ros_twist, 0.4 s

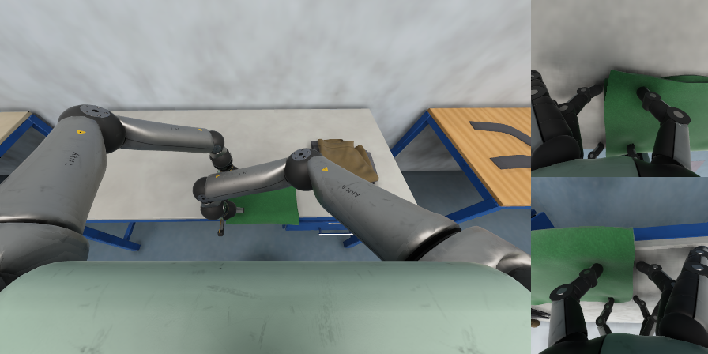R 408 153 820, 32 -5 -95, 1 100 -5, 49, tips 0 -34 145, 23 98 133, 0 32 146, -23 101 131. L 552 154 820, 10 -5 -99, -1 -100 5, 50, tips 0 35 144, 23 -103 129, 0 -33 146, -23 -99 132. Base. Head 0 58. Camera 123 3 1563, 53 0 -85, 0 -100 0

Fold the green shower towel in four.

right_twist: {linear: {x: -0.001, y: -0.011, z: -0.001}, angular: {x: 0.07, y: -0.01, z: 0.00}}
right_gripper: {position: 0.035}
right_thumb: {thumb_x: 0.000, thumb_y: 0.007, thumb_z: 0.001}
right_index: {index_x: 0.000, index_y: 0.000, index_z: 0.000}
right_middle: {middle_x: 0.000, middle_y: -0.012, middle_z: 0.000}
right_ring: {ring_x: 0.000, ring_y: 0.000, ring_z: 0.000}
left_twist: {linear: {x: 0.000, y: -0.011, z: -0.002}, angular: {x: 0.05, y: 0.00, z: 0.00}}
left_gripper: {position: 0.037}
left_thumb: {thumb_x: 0.000, thumb_y: -0.005, thumb_z: 0.002}
left_index: {index_x: 0.000, index_y: 0.000, index_z: 0.000}
left_middle: {middle_x: 0.000, middle_y: 0.012, middle_z: 0.000}
left_ring: {ring_x: 0.000, ring_y: 0.000, ring_z: 0.000}
cmd_vel: {linear: {x: 0.000, y: 0.000}, angular: {z: 0.000}}
head: {pan: 0.00, tilt: 0.00}
